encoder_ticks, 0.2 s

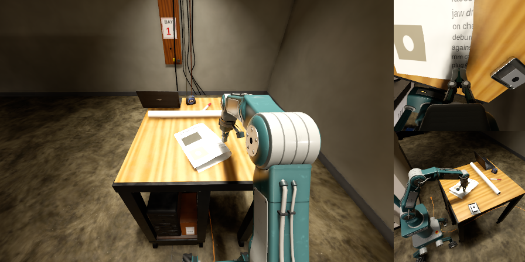R joints -1 28 86 0 66 -28, 566 7 86, -1 0 -100, 48 -88 -1, 0. Base. Head -1 39. Camera 28 153 579, 78 -2 -63, -2 -100 0
2042,2366,3025,2052,2805,1728,0,0,0,2048,2035,2491

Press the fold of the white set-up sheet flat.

2046,2358,3076,2052,2761,1723,0,0,0,2048,2034,2491
